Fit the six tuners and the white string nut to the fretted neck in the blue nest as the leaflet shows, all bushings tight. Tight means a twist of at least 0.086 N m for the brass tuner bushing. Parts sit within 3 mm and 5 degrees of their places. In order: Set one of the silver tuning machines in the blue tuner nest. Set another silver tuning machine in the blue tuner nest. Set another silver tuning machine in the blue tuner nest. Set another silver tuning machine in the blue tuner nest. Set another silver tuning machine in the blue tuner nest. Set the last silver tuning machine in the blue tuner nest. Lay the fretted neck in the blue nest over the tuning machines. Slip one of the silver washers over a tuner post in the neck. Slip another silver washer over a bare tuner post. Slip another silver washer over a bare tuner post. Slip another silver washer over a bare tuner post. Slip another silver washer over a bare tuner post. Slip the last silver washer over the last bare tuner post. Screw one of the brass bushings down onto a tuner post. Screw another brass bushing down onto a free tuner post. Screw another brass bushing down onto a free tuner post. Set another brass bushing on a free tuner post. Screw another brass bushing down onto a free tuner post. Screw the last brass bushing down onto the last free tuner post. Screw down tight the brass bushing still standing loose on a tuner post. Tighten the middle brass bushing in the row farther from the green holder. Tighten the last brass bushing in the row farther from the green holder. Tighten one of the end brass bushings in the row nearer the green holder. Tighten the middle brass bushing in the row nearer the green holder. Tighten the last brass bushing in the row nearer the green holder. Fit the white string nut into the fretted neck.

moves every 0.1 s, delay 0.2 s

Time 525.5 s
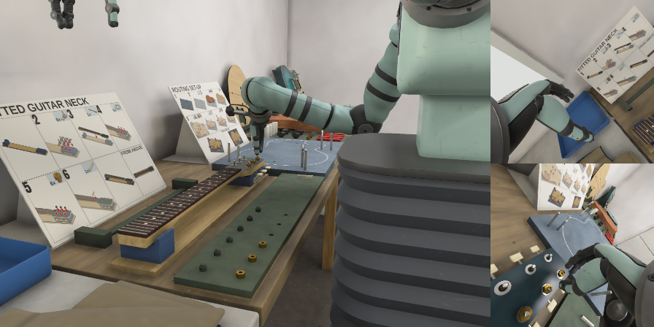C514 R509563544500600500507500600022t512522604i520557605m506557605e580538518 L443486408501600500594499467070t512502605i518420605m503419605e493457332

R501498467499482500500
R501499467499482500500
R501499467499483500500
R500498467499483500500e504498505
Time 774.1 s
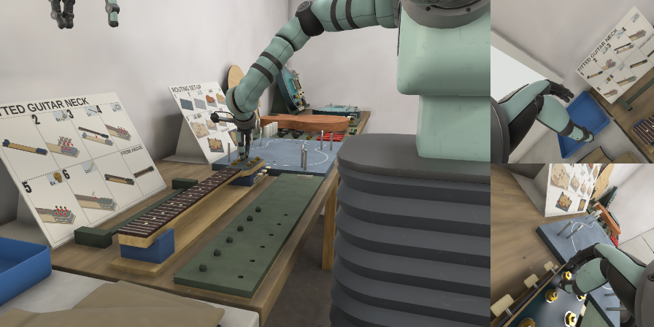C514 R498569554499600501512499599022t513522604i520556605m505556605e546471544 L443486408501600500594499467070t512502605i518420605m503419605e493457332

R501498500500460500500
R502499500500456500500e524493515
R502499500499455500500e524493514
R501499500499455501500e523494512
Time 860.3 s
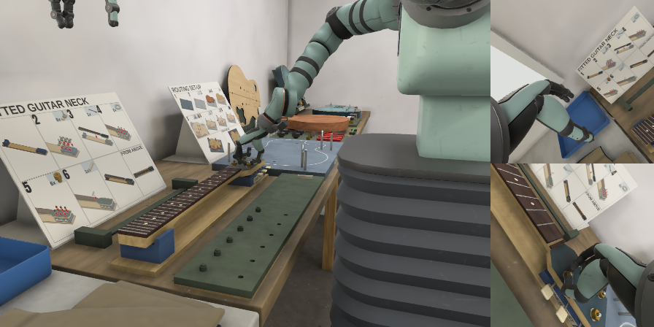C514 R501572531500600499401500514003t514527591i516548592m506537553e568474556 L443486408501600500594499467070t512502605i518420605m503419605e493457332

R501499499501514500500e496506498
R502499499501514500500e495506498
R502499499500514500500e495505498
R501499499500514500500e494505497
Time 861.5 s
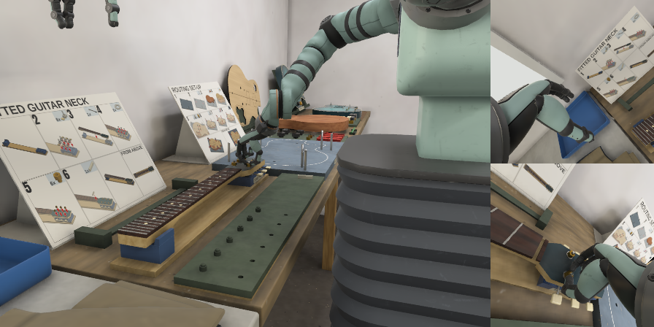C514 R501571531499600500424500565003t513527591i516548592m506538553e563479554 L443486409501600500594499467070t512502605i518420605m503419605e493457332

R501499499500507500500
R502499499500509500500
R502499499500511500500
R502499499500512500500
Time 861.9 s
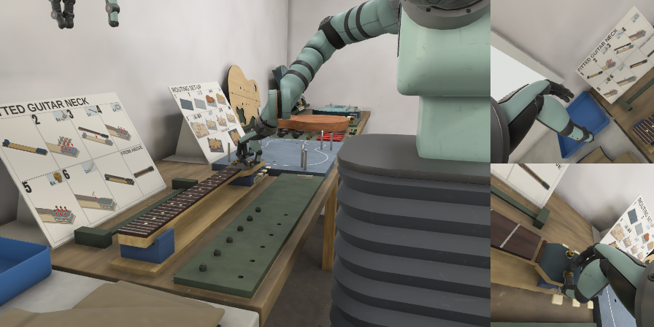C514 R501571531499600500429500570003t513527591i516548592m506538553e562480553 L443486409501600500594499467070t512502605i518420605m503419605e493457332

R502499499500513500500t505516491
R502499499500513500500
R502499499500512500500
R502499499500512500500
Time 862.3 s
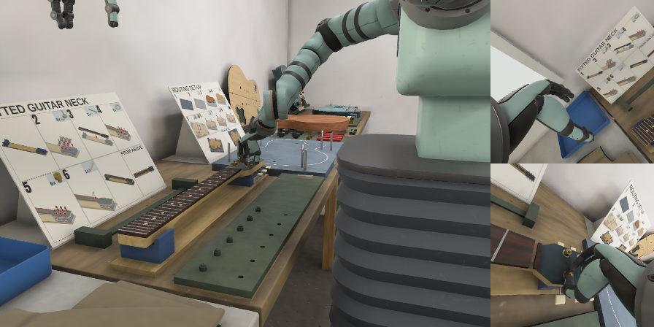C514 R502571532499600500443500582003t513527591i516548592m506538553e560482552 L443486409501600500594499467070t512502605i518420605m503419605e493457332

R501499499500512500500e490502494
R501499499500511500500e491501494
R501499498500508500500
R501499499500504500500
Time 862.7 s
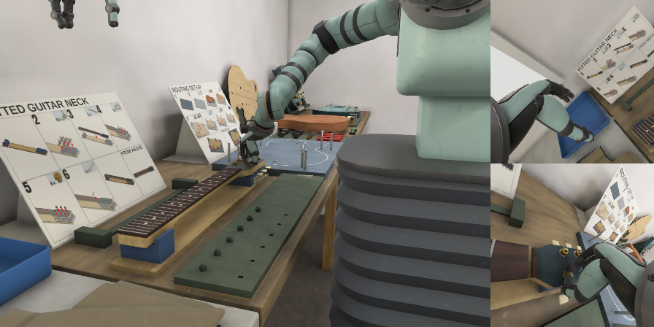C514 R502571532499600500458500591003t513527591i516548592m506538553e557483550 L443486409501600500594499467070t512502605i518420605m503419605e493457332

R501499499500502500500
hold
hold
R501499499500503501500
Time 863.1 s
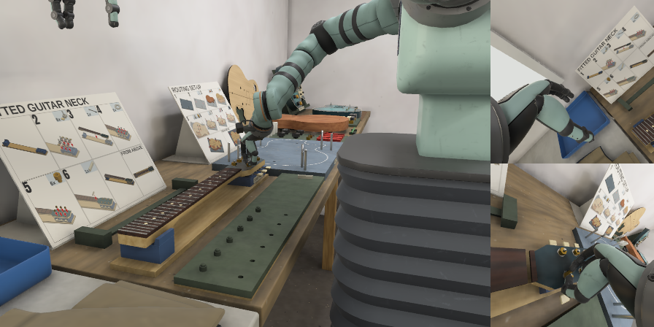C514 R502571532500600500464500593003t513527591i516548592m506538553e556483549 L443486409501600500594499467070t512502605i518420605m503419605e493457332

R501499499500506500500
R501499499500509500500
R501499499500511500500
R501499499500512500500
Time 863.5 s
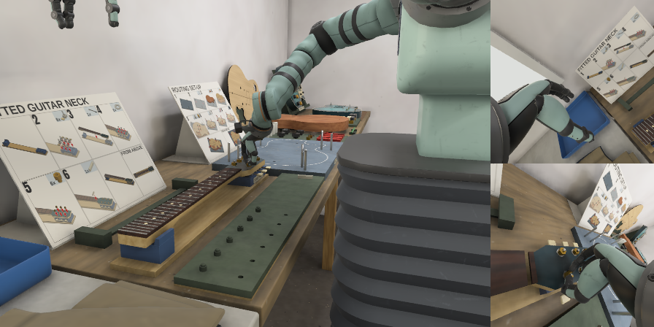C514 R502571532499600500469500595003t513527591i516548592m506538553e555484548 L443486409501600500594499467070t512502605i518420605m503419605e493457332

R501499498500512500500e495507495
R501500496500511500500e511532498
R500499496500511501500e528560496
R500499497500512501500e534574485
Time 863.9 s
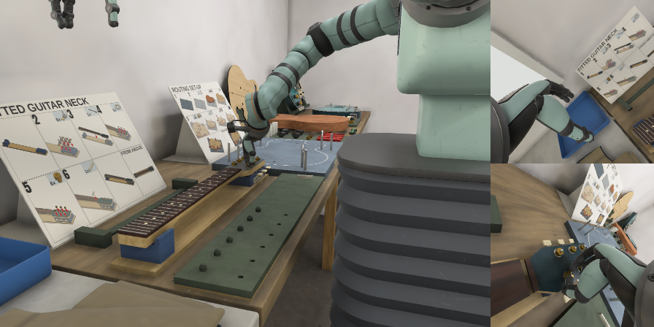C514 R502571531500600500486500599003t512527591i516549593m506538553e556490547 L443486409501600500594499467070t512502605i518420605m503419605e493457332

R501499498500512500500t504514492i503483489e530572473
R501500498501510500500e520556469
R502500499501508500500e512538473
R503500499501505500500e506520483
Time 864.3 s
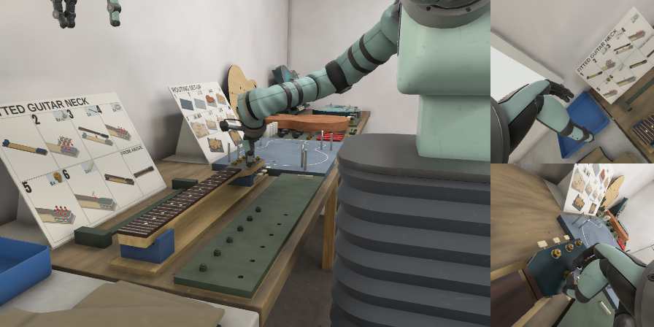C514 R502571531500600499502501600003t512528591i516550593m506538553e568518538 L444486409501600500594499467070t512502605i518420605m503419605e493457332

Re502507493
hold
hold
Rt504511494i502487492
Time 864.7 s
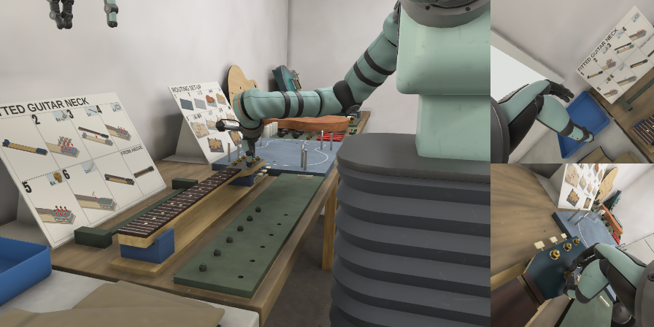C514 R502571531500600500508500600003t511528591i516550593m506538553e570523534 L443487408501600500594499467070t512502605i518420605m503419605e493457332

Rt501504498i500495497
Rt500499500i500501500
Rt500499500
Rt500497500i500502500
R502499500t500497500i500503500
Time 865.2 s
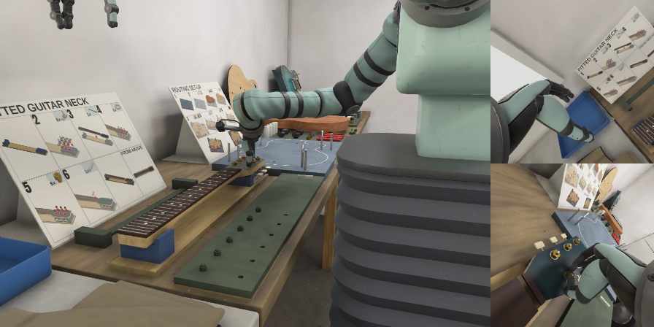C514 R502571531500600500508500600004t511528590i516550593m506538553e570523534 L443486408501600500594499467070t512502605i518420605m503419605e493457332

Rt500496500i500504500
Rt500498500i500504500
Rt502499500m500499503
Ri499501499m500499506
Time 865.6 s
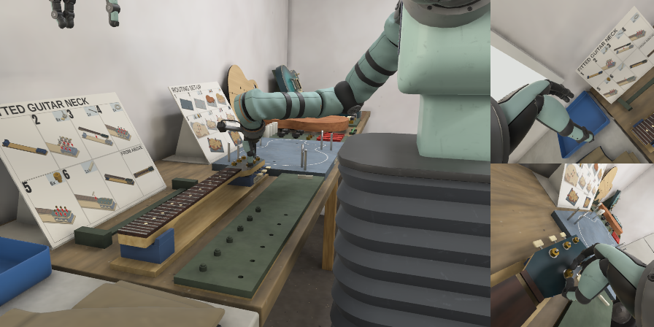C514 R503572531500600500508500600010t511524590i516555593m506538553e570523534 L443486408501600500594499467070t512502605i518420605m503419605e493457332

Rt503501501i499499499m500498506
Rt502501500m500499506
Rm500500504
Rt501500500m500501503
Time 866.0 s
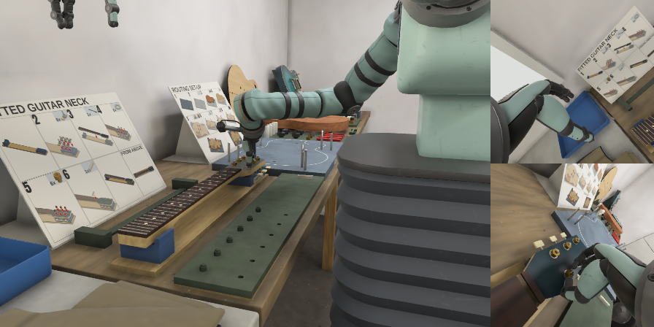C514 R502572531500600500508500600009t513524591i515555592m506536559e570523534 L443486408501600500594499467070t512502605i518420605m503419605e493457332

hold
R501499500500495500500
R501499500500487500500
R501498501500477501500
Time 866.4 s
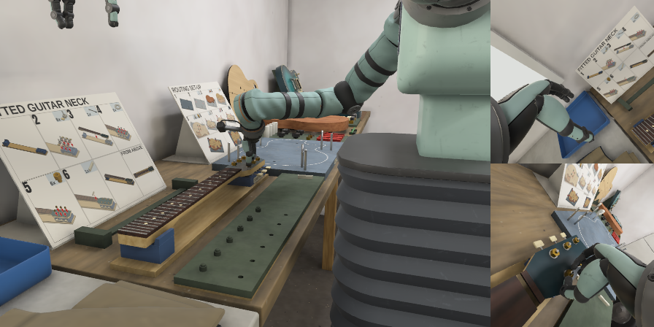C514 R502572531500600501505500600009t514524591i514555592m506537562e570523535 L443486408501600500594499467070t512502605i518420605m503419605e493457332

R501498501500468501500
R501499500499463500500
R500499501499461500500
R500498501500461500500e516471523
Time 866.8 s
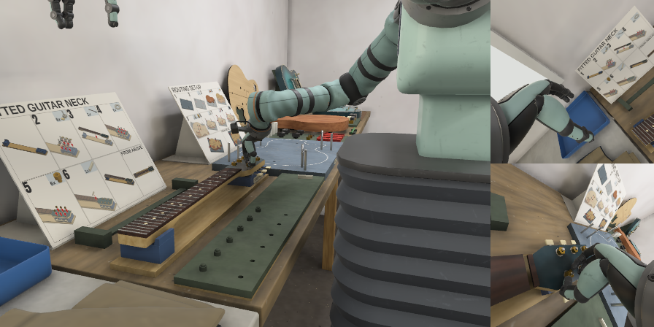C514 R502572531499600500461499592009t514524591i514555592m506537562e577515544 L443486408501600500594499467070t512502605i518420605m503419605e493457332

R500498500500461500500e515471521
R500498500499461500500e514473517
R500498500499461501500e512473515
R500498500499461501500
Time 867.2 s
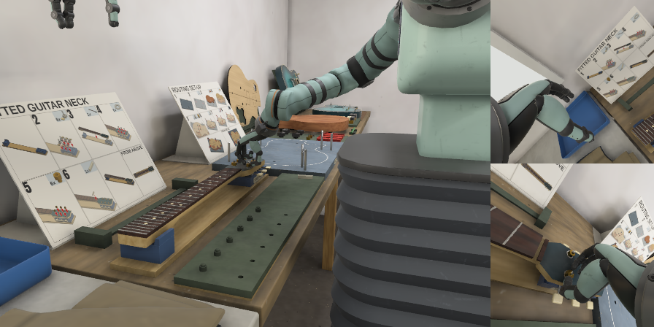C514 R501572531500600501416500554009t514524591i514555592m506537562e583503553 L443486409501600500594499467070t512502605i518420605m503419605e493457332

R500498500499462500500
R500498499499462500500
R500498498499461500500
R500498499499465500500
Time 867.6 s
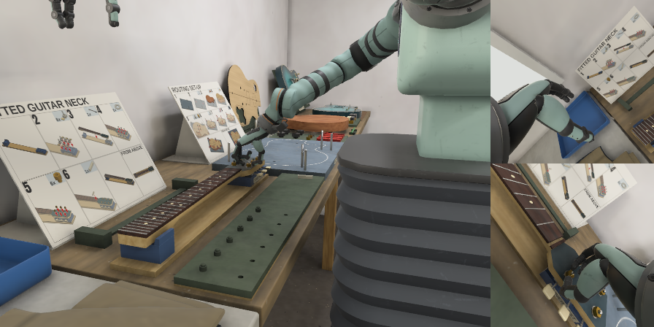C514 R501572530500600500400500498009t514524591i514555592m506537562e584492557 L443486409501600500594499467070t512502605i518420605m503419605e493457332

R499497500499474500500
R499496501499483501500
R500497501
R500498500500498500500
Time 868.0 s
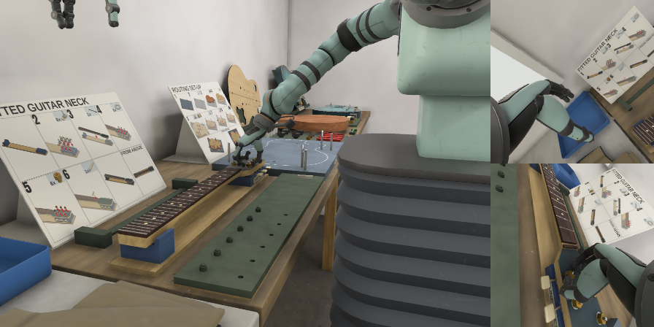C514 R501572530499600499410499457009t514524591i514555592m506537562e574479558 L443486409501600500594499467070t512502605i518420605m503419605e493457332

hold
hold
hold
R501497499500499500500
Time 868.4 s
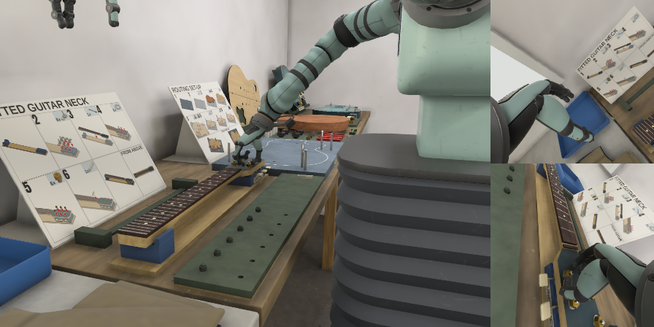C514 R501572530499600499410499456009t514524591i514555592m506537562e574478558 L443486409501600500594499467070t512502605i518420605m503419605e493457332

R501496499500497500500
R501494499500495500500
R501492500500493500500e503501500
R501491500500490500500e504504500
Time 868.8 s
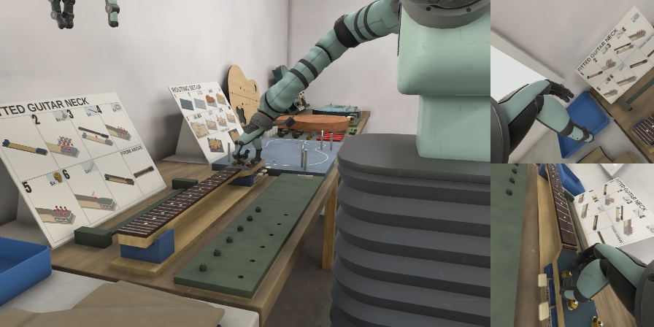C514 R501571530499600499412499452009t514524591i514555592m506537562e575479558 L443486409501600500594499467070t512502605i518420605m503419605e493457332

R502492500500488500500
R503496502500486500500
R502497504500484500500
R502498505500483500500
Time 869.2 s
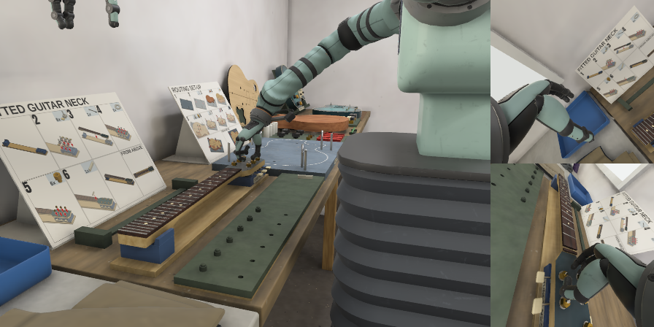C514 R501568531500600499423499437009t514524591i514555592m506537562e578482558 L443486409501600500594499467070t512502605i518420605m503419605e493457332

R503498505500483500500
R504498504500483500500
R503498505500483500500
R503499505500483500500
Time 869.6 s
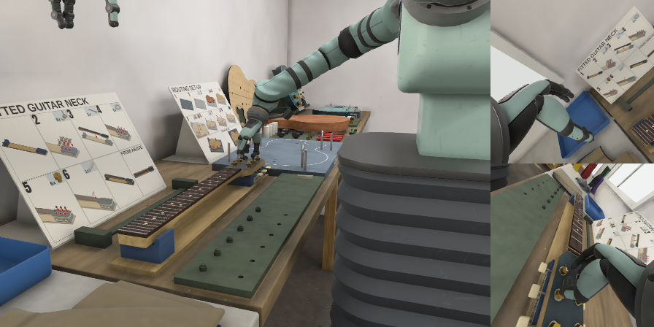C514 R502568533500600499442499419009t514524591i514555592m506537562e577486557 L443486409501600500594499467070t512502605i518420605m503419605e493457332

R503499504501483500500
R503498504501483500500
R503498505500483500500
R503499505500483500500
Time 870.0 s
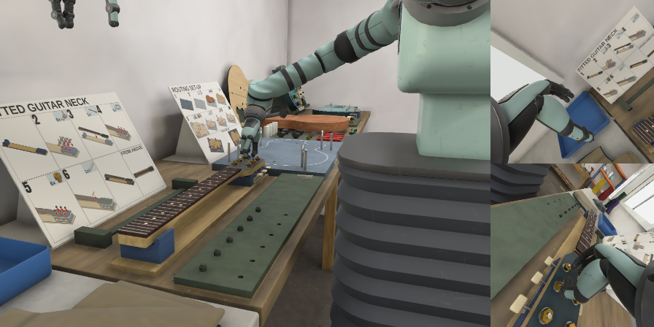C514 R504568536500600499466499406009t514524591i514555592m506537562e574489555 L443486409501600500594499467070t512502605i518420605m503419605e493457332

R503499505501484500500
R502499504501485500500e485501495
R502500503501486499500
R502501501500489499500
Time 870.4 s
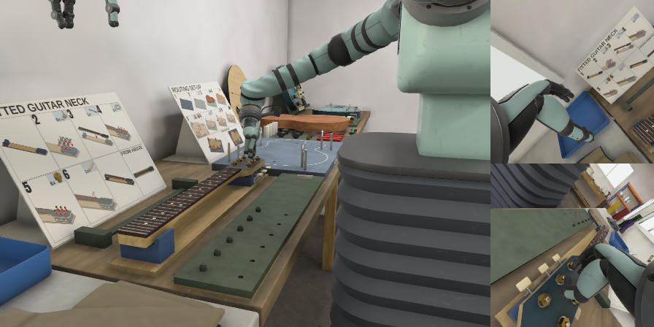C514 R504568538499600499490499400009t514524591i514555592m506537562e569491553 L443486409501600500594499467070t512502605i518420605m503419605e493457332

R502503501500493500500
R501504500501496500500e496509496
R501504500501498500500e498510496
R501504499500499500500
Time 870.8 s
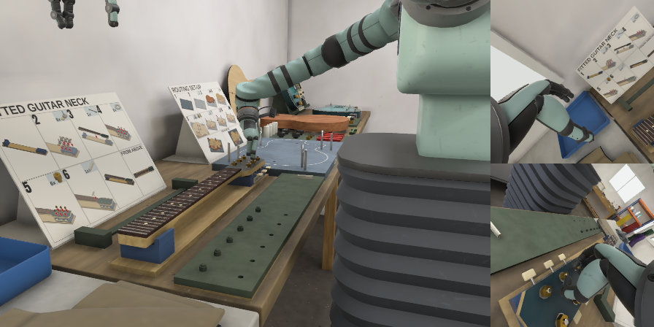C514 R505570539500600500503500400009t514524591i514555592m506537562e566493551 L443486409501600500594499467070t512502605i518420605m503419605e493457332

R501502499
R501501500
R501500500
hold
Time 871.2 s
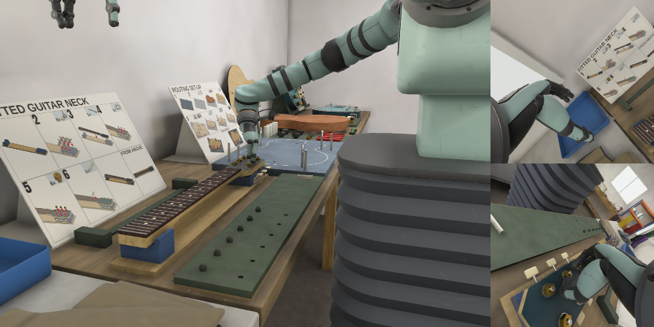C514 R505571539500600499504499400009t514524591i514555592m506537562e565495551 L443486409501600500594499467070t512502605i518420605m503419605e493457332

hold
Rt500502500i500496500
Rt500505500i501494500
hold
Rt500501500i501494500
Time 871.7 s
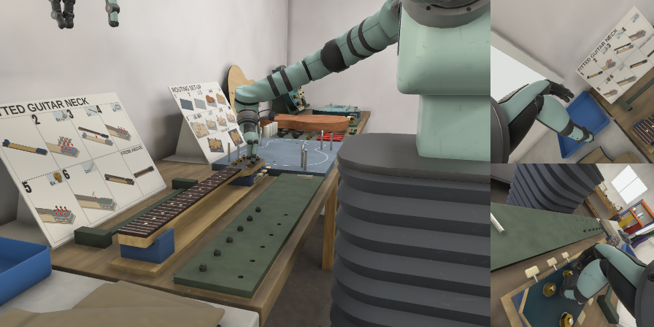C514 R505572539500600500504500400006t514526591i515552592m506537562e565495550 L443486409501600500594499467070t512502605i518420605m503419605e493457332

Rt500497499
Rt501503497i501494496m500500499
R501499499t501510495i502490493m500500497
Rt502515492i503487490
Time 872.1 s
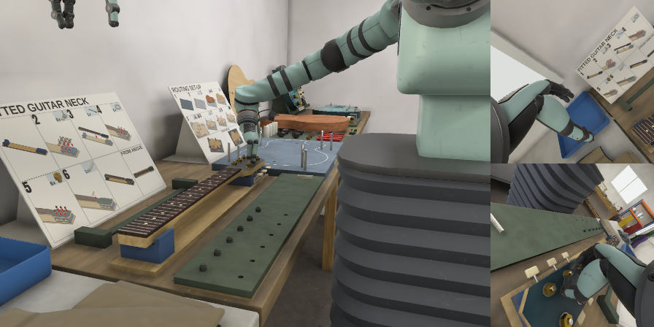C514 R505572539500600500504500400004t514525590i515548593m506537562e565495551 L443486409501600500594499467070t512502605i518420605m503419605e493457332

Rt502514493m500500497
Rt502516493i503486491m500500497
hold
Rm500500497
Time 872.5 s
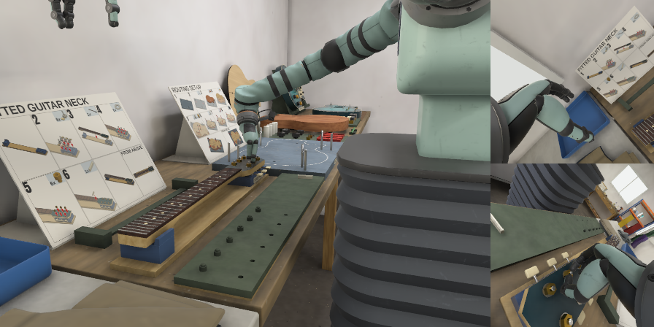C514 R505572539500600500504500400003t515527590i515548592m506537558e565495551 L443486409501600500594499467070t512502605i518420605m503419605e493457332

Ri503485490
hold
R501499499500504500500t502515492m500500498
R501499499500509500500
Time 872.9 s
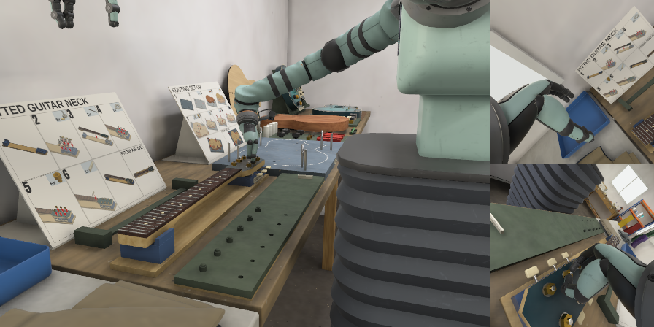C514 R505571539500600500504500400003t515527590i516548592m506537555e565495551 L443486409501600500594499467070t512502605i518420605m503419605e493457332

R501499500500513500500
R501499500500516500500m500501498
R501499500500517501500
R501499500500517501500
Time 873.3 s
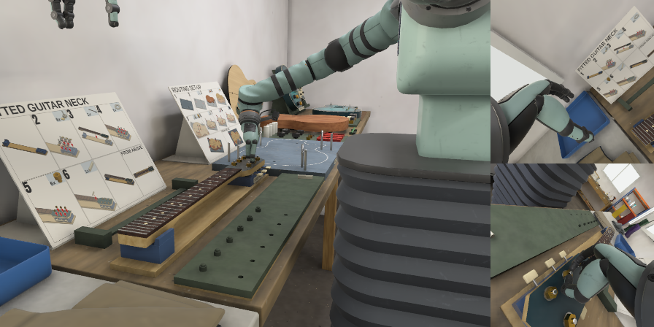C514 R505571539501600500485500401003t514527590i516548592m506537553e569494553 L443486409501600500594499467070t512502605i518420605m503419605e493457332

R501499500500517500500
R501499500499517500500
R501499500499517500500
R501499500500518500500e510493505
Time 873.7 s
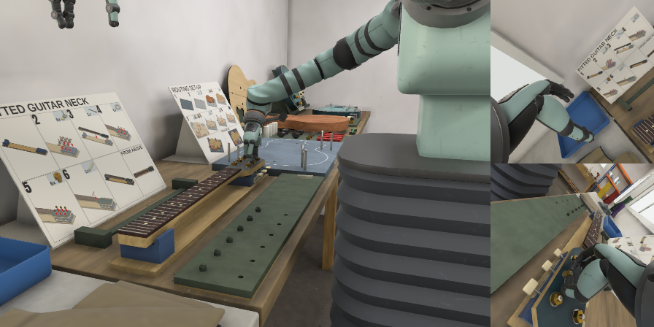C514 R504571539500600499460499408003t514527590i516548592m506538552e576493555 L443486409501600500594499467070t512502605i518420605m503419605e493457332

R501499500500517501500e509492505
R501499500500517501500
R501499499500517500500
R501499499500517500500
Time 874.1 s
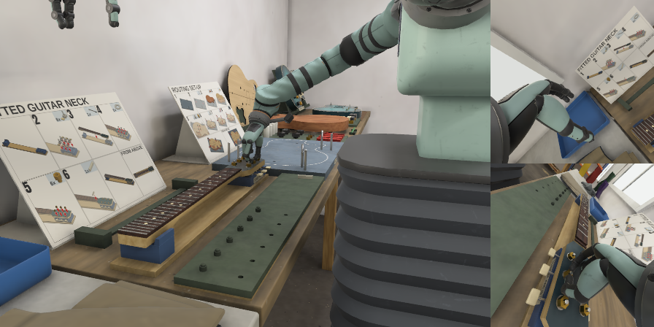C514 R504571539500600499437499423003t514527590i516548592m506538552e580490557 L443486409501600500594499467070t512502605i518420605m503419605e493457332

R501499499500517500500
R501499500500517500500
R501500500500517500500
R501500500500516500500
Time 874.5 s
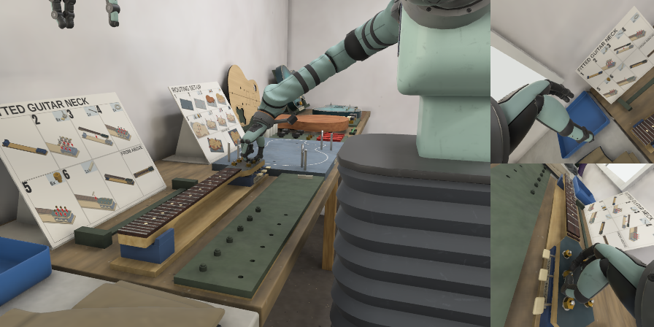C514 R504571540500600499419499442003t514527590i516548592m506538552e583486559 L443486409501600500594499467070t512502605i518420605m503419605e493457332

R501499499500514500500
R501499499500511500500
R501499499500506500500e493490500
Re495495499
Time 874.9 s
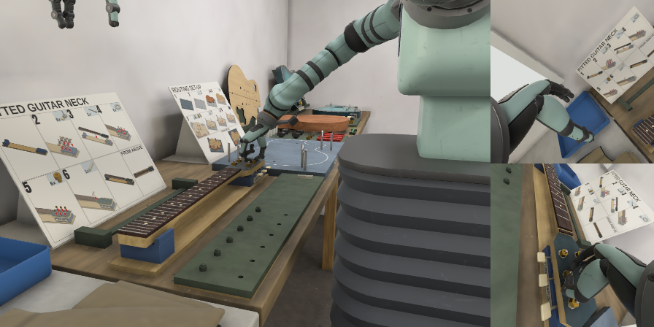C514 R504571540499600499408499461003t514527590i516548592m506538552e581480559 L443486409501600500594499467070t512502605i518420605m503419605e493457332

hold
hold
R501500499500503500500
R501500499500507500500e496496500
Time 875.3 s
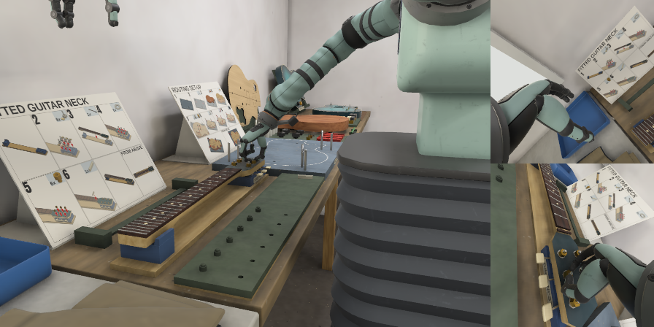C514 R504571540500600499407499462003t514527590i516548592m506538552e580479559 L443486409501600500594499467070t512502605i518420605m503419605e493457332

R502500499500510500500e502502501
R502500499500512500500t504515493i503485489e509510501
R501500499500513500500e513516500
R501500499500513500500e513518499
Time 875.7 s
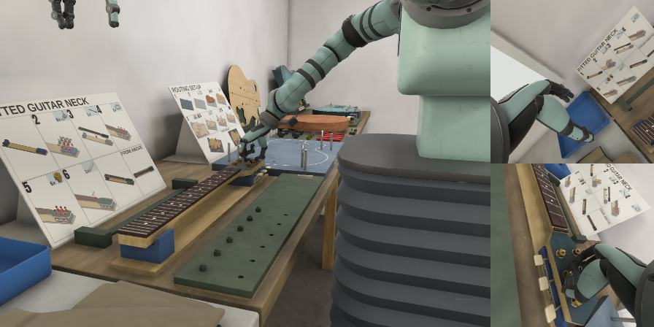C514 R504571540499600499403499476003t513527590i516548592m506538552e582479559 L443487409501600500594499467070t512502605i518420605m503419605e493457332

R501500499501513500500
R501500499501513500500
R501500499500513500500
R502499499500513500500
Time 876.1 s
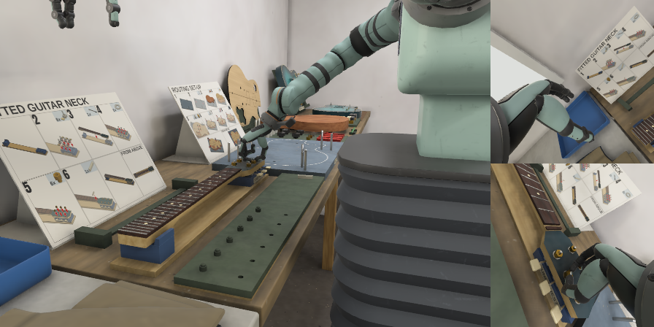C514 R504571540500600499400500495003t513527590i515548592m506538552e587486559 L443486409501600500594499467070t512502605i518420605m503419605e493457332

R502499500500513500500
R501499500501513501500
R501499499501511501500
R501499499500508500500
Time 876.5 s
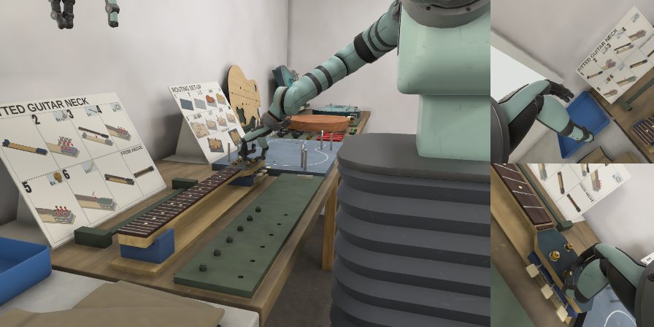C514 R504571540499600499401499514003t513527590i515548592m506538552e589490558 L443486409501600500594499467070t512502605i518420605m503419605e493457332

R501499500500505500500
hold
hold
hold
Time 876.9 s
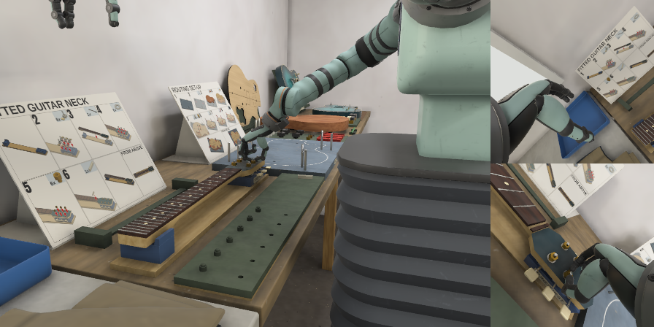C514 R504571541499600499402499522003t513527590i515548592m506538552e590492558 L443486409501600500594499467070t512502605i518420605m503419605e493457332

hold
R501500499
R502500499
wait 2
R502500500500504500500
R502500500500508500500
R502500500500510500500
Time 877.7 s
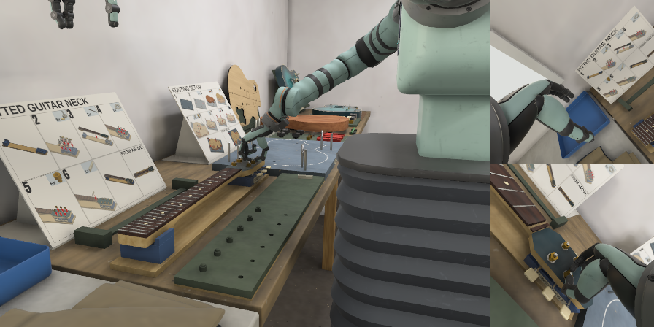C514 R505571541499600499403499524003t513527590i515548592m506538552e590492558 L443486409501600500594499467070t512502605i518420605m503419605e493457332

R502500500500512500500
R502500500500513500500
R502500499500514500500t506515493
R502500499500514500500
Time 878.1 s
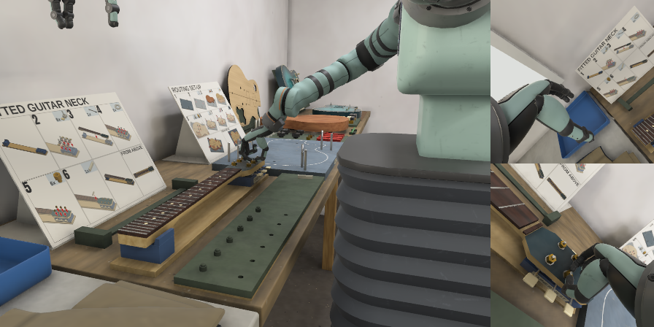C514 R505571541499600499408500540003t513527590i515548592m506538552e590496557 L443486408501600500594499467070t512502605i518420605m503419605e493457332

R502500499500513500500
R502500499501511500500
R502500500501509500500
R502500499500505500500
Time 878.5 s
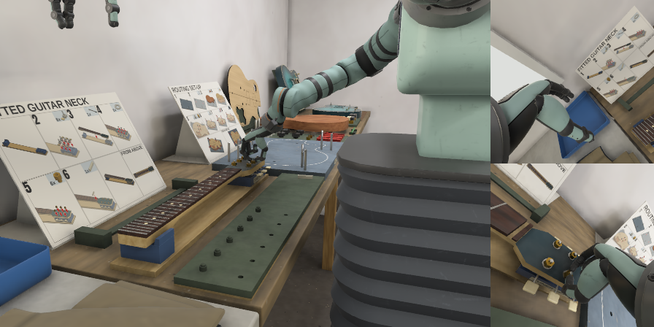C514 R505571541499600500417499556003t513527590i515548592m506538552e589499555 L443486409501600500594499467070t512502605i518420605m503419605e493457332

hold
hold
R502500499500504500500
R502500499500508500500
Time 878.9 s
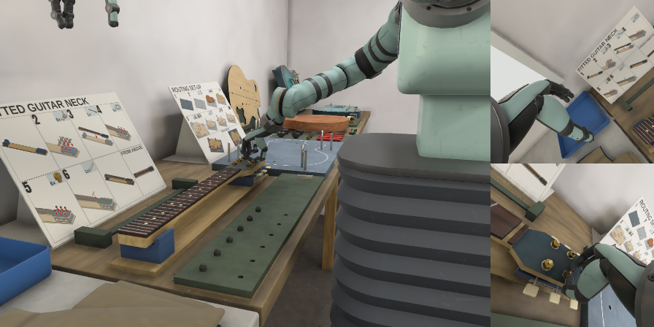C514 R505571541499600500419500559004t513527591i515548592m506538552e589500555 L443486409501600500594499467070t512502605i518420605m503419605e493457332

R502500499500509500500
R501500499500508500500
R501501499500505500500
hold
